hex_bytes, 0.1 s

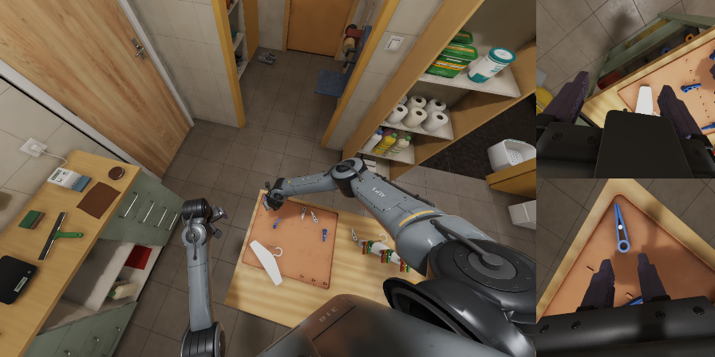R 13 969 278, -10 98 17, 86 0 51, 33. L -232 775 144, 0 100 0, 86 0 51, 94. Base. Camera 1042, 0 91 41, 100 0 0

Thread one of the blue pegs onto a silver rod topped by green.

8077F8885800800800A6F800800800800800800000800800800
